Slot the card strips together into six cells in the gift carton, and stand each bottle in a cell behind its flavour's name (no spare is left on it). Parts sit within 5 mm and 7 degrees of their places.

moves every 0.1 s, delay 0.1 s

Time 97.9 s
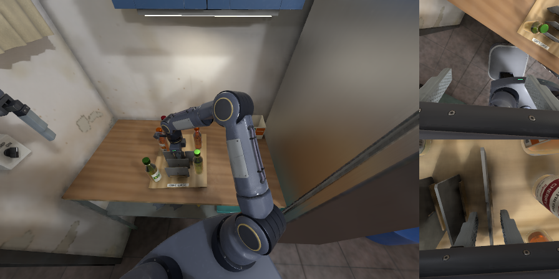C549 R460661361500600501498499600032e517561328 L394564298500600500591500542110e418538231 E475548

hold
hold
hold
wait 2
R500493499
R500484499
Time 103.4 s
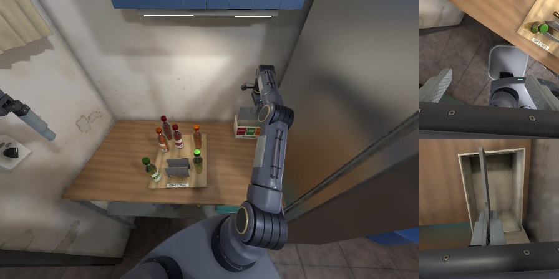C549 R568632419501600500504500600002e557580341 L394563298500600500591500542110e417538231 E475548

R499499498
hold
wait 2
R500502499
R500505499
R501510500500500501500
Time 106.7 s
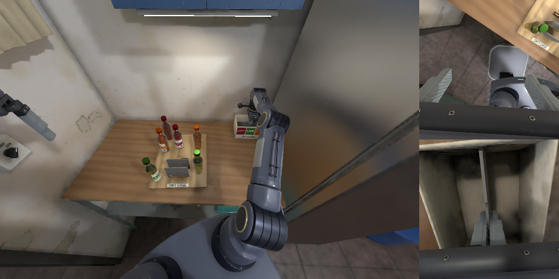C549 R568663422500600500504500600002e560590345 L394563298500600500591500542110e417538231 E475548

hold
hold
R500500498500500500522
hold
hold
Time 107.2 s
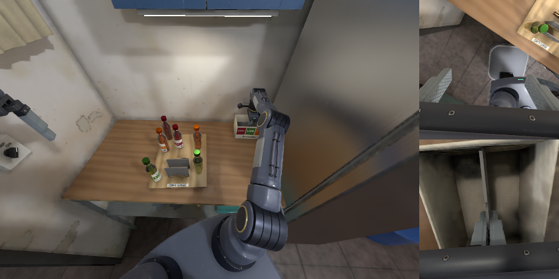C549 R568663422500600501504499600002e560590345 L394564298500600500591500542110e418538231 E475548

hold
hold
hold
hold
R499499499
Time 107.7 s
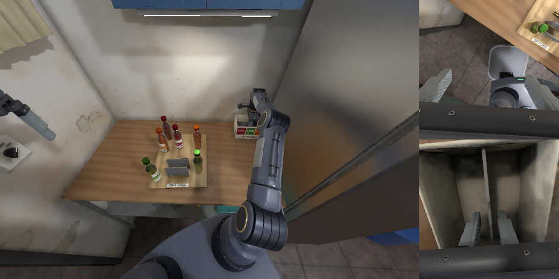C549 R568663422500600500504500600024e560589345 L394563298500600500591500542110e417538231 E475548

hold
hold
hold
R500499499500500500496
hold
R500499498500500500493
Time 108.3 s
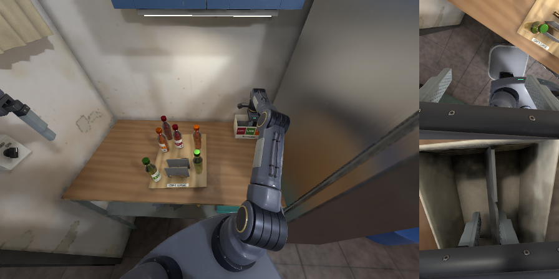C549 R568663422500600500504500600024e559590345 L394563298500600500591500542110e417538231 E475548

hold
hold
hold
R500499499500500500496
hold
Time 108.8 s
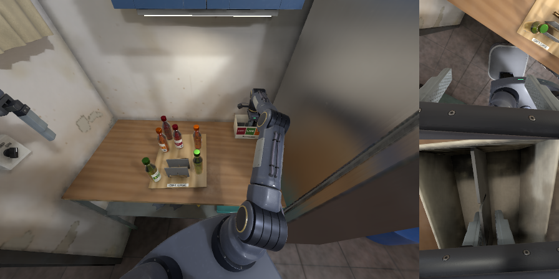C549 R568663422500600500504500600017e559590345 L394563298500600500591500542110e417538231 E475548

R500499499500500500496
hold
hold
hold
hold
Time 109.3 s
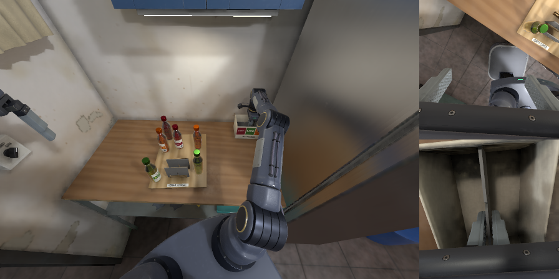C549 R568663422500600500504500600008e559590345 L394563298500600500591500542110e417538231 E475548

hold
R499498498500500500503
R499498498500500500503
R499499499500500500503
R500499499501500500503
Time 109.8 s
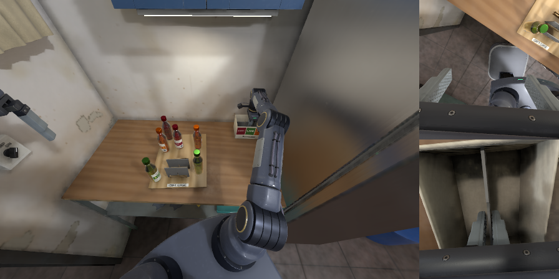C549 R568663422500600500504500600008e559590345 L394563298500600500591500542110e417538231 E475548

R500499499501500500503
R500498498500500500496
hold
hold
R500499499
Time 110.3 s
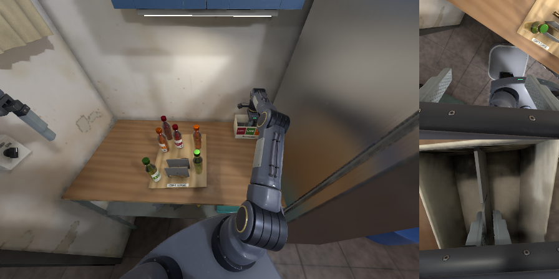C549 R568663422500600500504500600012e559590345 L394563298500600500591500542110e417538231 E475548

hold
hold
hold
R500499499500500500509
hold
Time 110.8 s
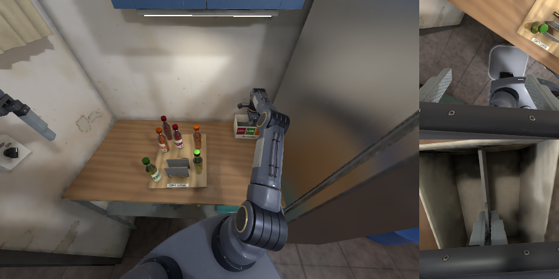C549 R568663422500600500504500600005e559590345 L394563298500600500591500542110e417538231 E475548

hold
hold
hold
hold
R499499498501500500514
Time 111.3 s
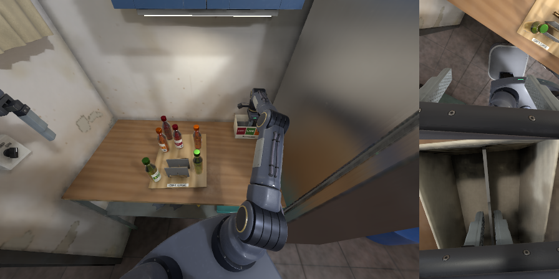C549 R568663422500600500504500600014e559590345 L394563298500600500591500542110e417538231 E475548

hold
hold
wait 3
R500499499500500500472
hold
hold
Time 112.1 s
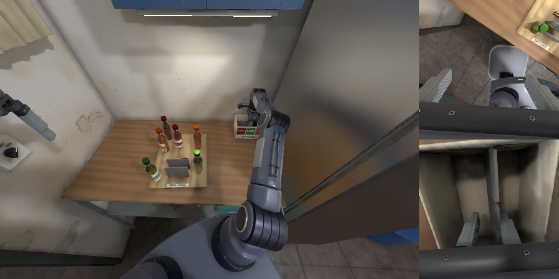C549 R568663422500600501504499600028e560589345 L394563298500600500591500542110e417538231 E475548

hold
hold
hold
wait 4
R500500498
R500501498
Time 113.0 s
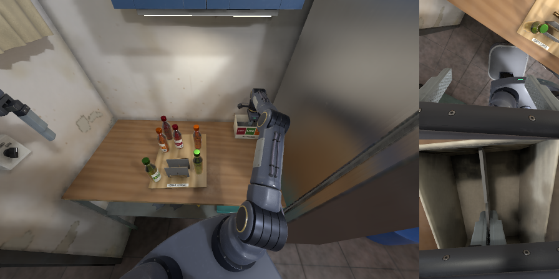C549 R568663422500600501504499600002e560590345 L394563298500600500591500542110e417538231 E475548

hold
R500502499
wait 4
R500500499
R500499499
R500498499
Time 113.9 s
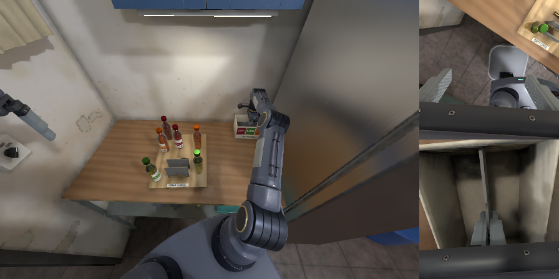C549 R568663422500600501504499600002e560590345 L394564298500600500591500542110e418538231 E475548

hold
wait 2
R499498498500500500514
R499499498500500500505
R500499499
R500499499
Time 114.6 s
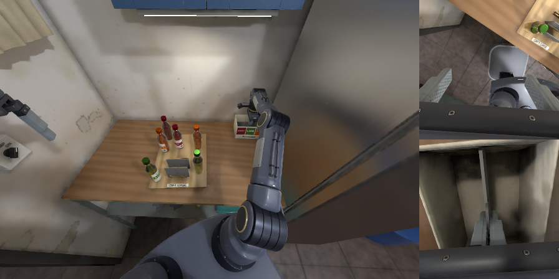C549 R568663422500600500504500600002e559590345 L394563298500600500591500542110e417538231 E475548

hold
hold
hold
hold
hold
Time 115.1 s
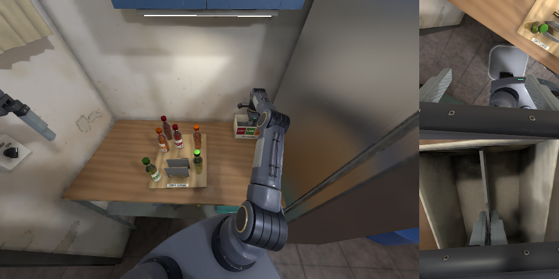C549 R568663422500600500504500600004e559590345 L394563298500600500591500542110e417538231 E475548

hold
R500499499500500500508
hold
hold
hold
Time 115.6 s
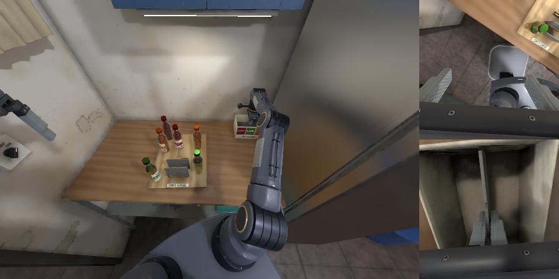C549 R568663422500600500504500600004e559590345 L394563298500600500591500542110e417538231 E475548

hold
hold
hold
hold
R500491498500500500512
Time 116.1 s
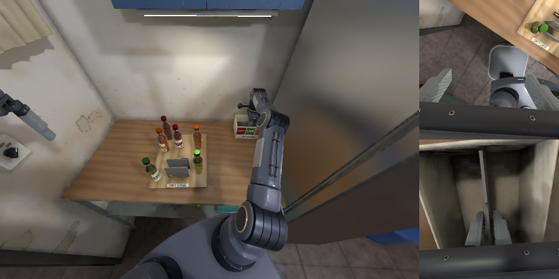C549 R568663422500600500504500600012e559590345 L394563298500600500591500542110e417538231 E475548

R500482498500500500519
R499470499
R498463498
R497455497
R494453494
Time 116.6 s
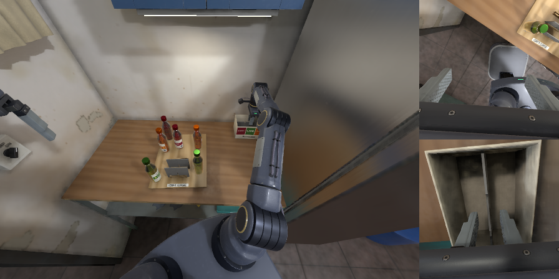C549 R568653422500600500504500600031e559587344 L394563298500600500591500542110e417538231 E475548

R488454488
R482459482
R478461478
R476463477
R474466476
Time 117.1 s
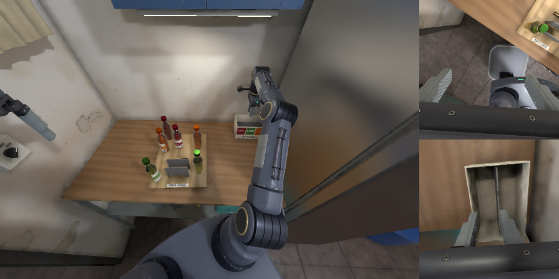C549 R561631416500600501504499600031e556573337 L394563298500600500591500542110e417538231 E475548

R472472475e498473479
R467482474
R463491472
R460498471
R459500470500499500500
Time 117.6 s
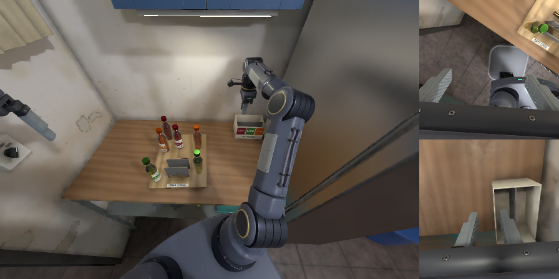C549 R545620404500600501504499600031e554558325 L394564298500600500591500542110e417538231 E475548

R461500470
R460498469
R462498471500499501500
R461499471
R460499472
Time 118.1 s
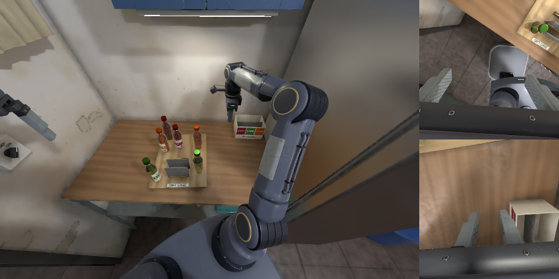C549 R526620390500600501503499600031e552549316 L394564298500600500591500542110e418538231 E475548

R459499472499499500500
R460499472
R460499472500499500500
R460498471500499500500
R460498471
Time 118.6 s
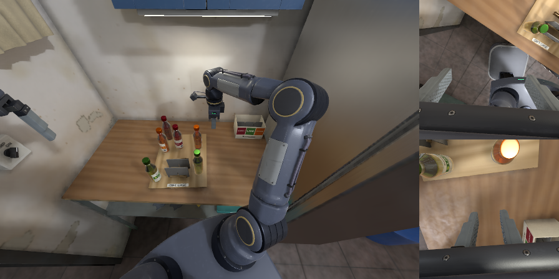C549 R503620375500600501501499600031e547546312 L394564298500600500591500542110e418538231 E475548

R460498471500499501500
R459498471500499501500
R460499470
R460500470500499500500
R460501471
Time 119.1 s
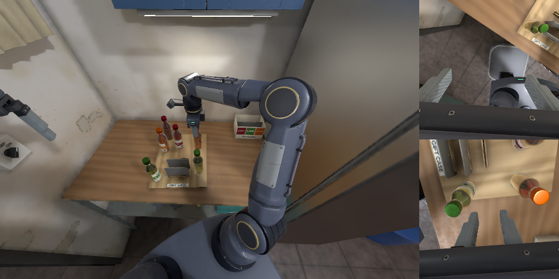C549 R482619361500600501500499600031e541544311 L394564298500600500591500542110e418538231 E475548

R462503473
R469512478
R479523485499499500500
R491535493
R497542497
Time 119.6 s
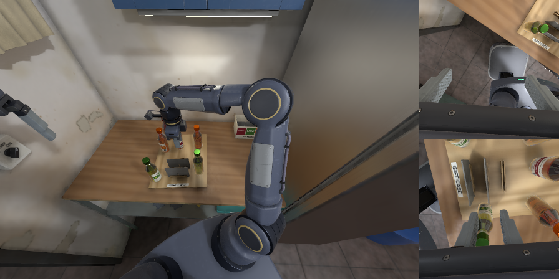C549 R465624349500600500499500600031e532545313 L394564298500600500591500542110e418538231 E475548

R501542499
R501537499
R501527499
R501517499501500501500
R501508500
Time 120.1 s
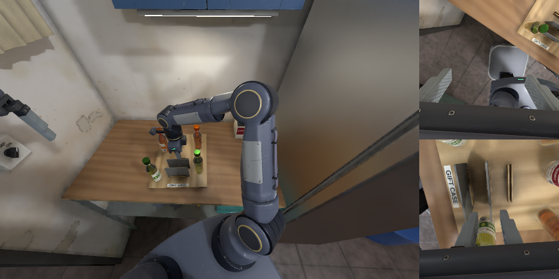C549 R464643349500600500498500600031e527550318 L394564298500600500591500542110e418538231 E475548

hold
hold
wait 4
R502499500
hold
hold
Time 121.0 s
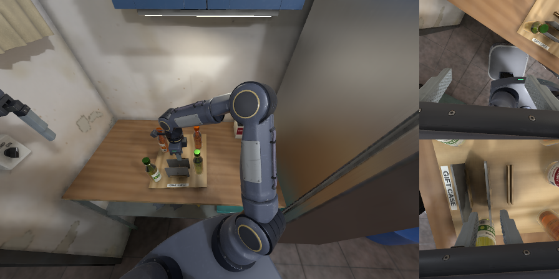C549 R464646349500600501498499600031e527550318 L394564298500600500591500542110e418538231 E475548

hold
R501504499
R501510499
R502517498
R502522499
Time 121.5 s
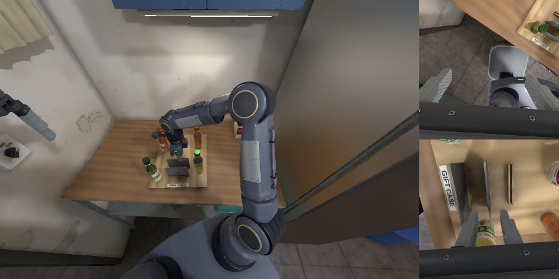C549 R464649349500600500498500600031e526550319 L394564298500600500591500542110e418538231 E475548

R502523500
R501521500
R500516499500500500500
R500510499
R501505499
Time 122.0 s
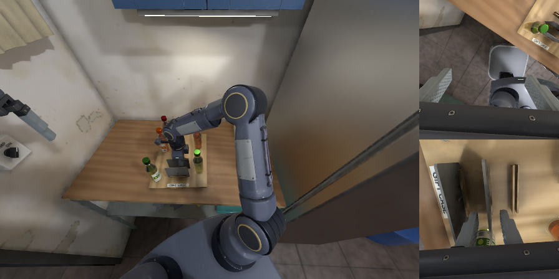C549 R465659349500600500498500600031e523554322 L394564298500600500591500542110e418538231 E475548

hold
hold
hold
R501499499500500500468
hold
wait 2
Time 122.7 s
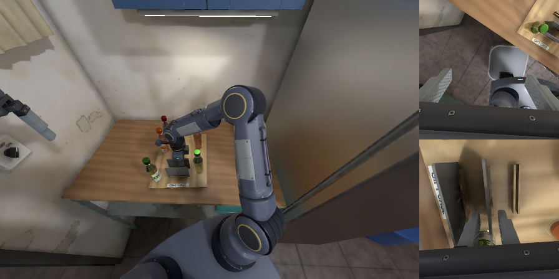C549 R465660349500600500498500600019e522554323 L394564298500600500591500542110e418538231 E475548

hold
hold
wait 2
R501492499
R501484499
R501473498
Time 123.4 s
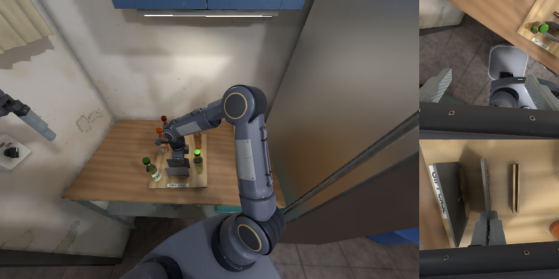C549 R465658349500600500498500600002e523554322 L394564298500600500591500542110e418538231 E475548

R500465497
R500458498
R501456499
R501454500
R500453500
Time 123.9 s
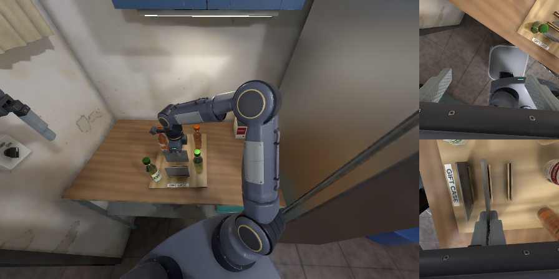C549 R465641348500600500498500600002e528548316 L394564298500600500591500542110e418538231 E475548

R500453499
R501453499
R501453500
R501456502500501500500
R505464505500504500500
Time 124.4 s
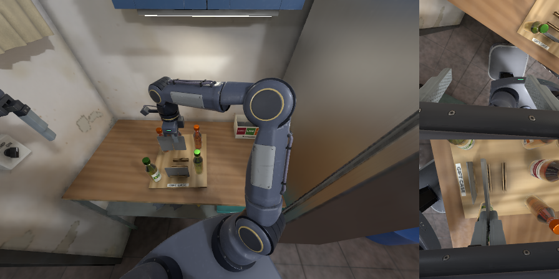C549 R465614349500600500498500600002e532544310 L394564298500600500591500542110e418538231 E475548

R511472508500507500500
R520485514500511500500
R526495519500514500500
R529500521500515499500
R530501521500516499500
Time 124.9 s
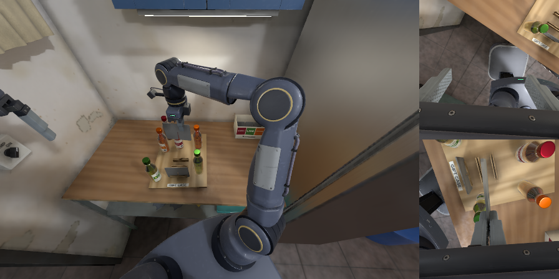C549 R472605354500600500513500599002e535543309 L394564298500600500591500542110e418538231 E475548

R530501520500517500500
R530501519500517500500
R531500520500516500500
R530500520500516500500
R530500521501517500500
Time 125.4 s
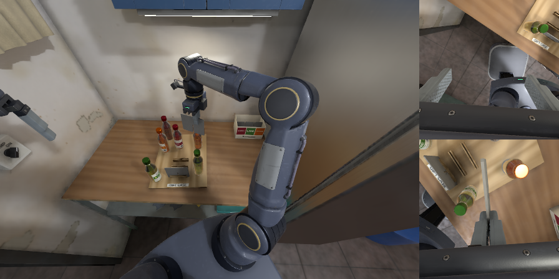C549 R487606365500600500541500591002e541543308 L394564298500600500591500542110e418538231 E475548

R529501520501517500500
R529500520500516500500
R529500520500516500500
R530501520500516499500
R530501520500517499500
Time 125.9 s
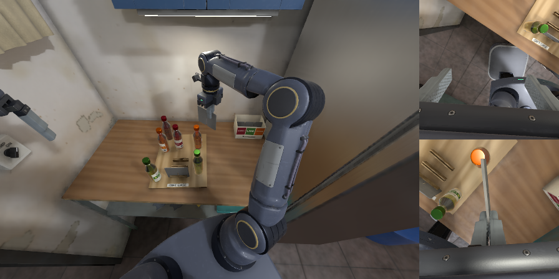C549 R502606376500600500566500575002e544544310 L394564298500600500591500542110e418538231 E475548

R529500520500516500500
R528500520501516500500
R528501520501516500500
R529502520501517500500
R528501520500517500500
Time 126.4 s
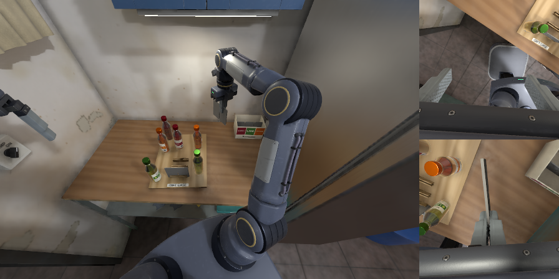C549 R518607388500600500586500550002e545546314 L394564298500600500591500542110e418538231 E475548

R528499520500517500500
R528500520500516500500
R529501520501516500500
R529503519500515500500
R530505519500514499500
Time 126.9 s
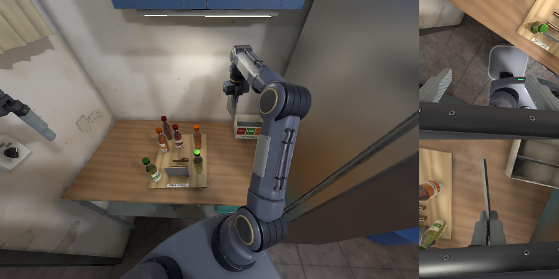C549 R533607399500600500597500523002e545551320 L394564298500600500591500542110e418538231 E475548

R530511520500512499500
R531517520501511500500
R532522519501508500500
R533524519501507500500
R531526519500506500500
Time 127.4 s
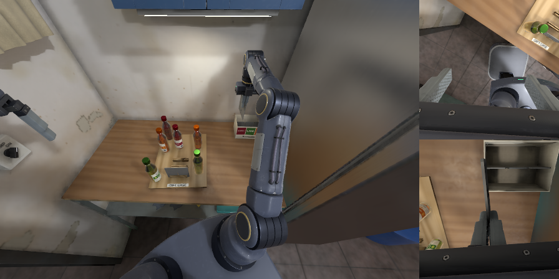C549 R547614408501600500600500505002e548560330 L394564298500600500591500542110e418538231 E475548

R528527519500506500500
R520527514
R513526508501502500500
R506519503
R502513501
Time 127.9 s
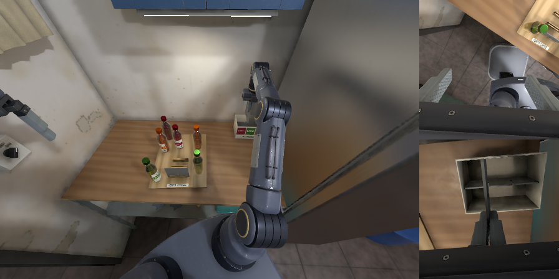C549 R560630417500600500600500496002e551573338 L394564298500600500591500542110e417538231 E475548

hold
R500501499
hold
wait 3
R499498498
hold
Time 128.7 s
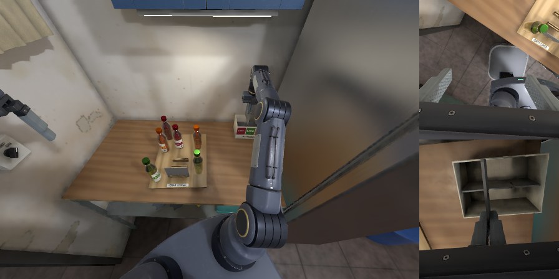C549 R560632417500600500600500496002e552574339 L394564298500600500591500542110e418538231 E475548

R499499498
hold
hold
R499500498
R499501498
R499503498
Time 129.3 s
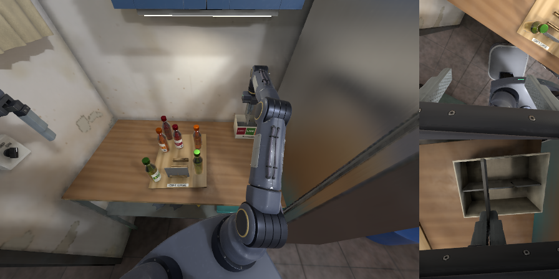C549 R560632417500600500600500496002e552573339 L394564298500600500591500542110e418538231 E475548

R500505497
R500507497
R500507498
R500507498
R500507498
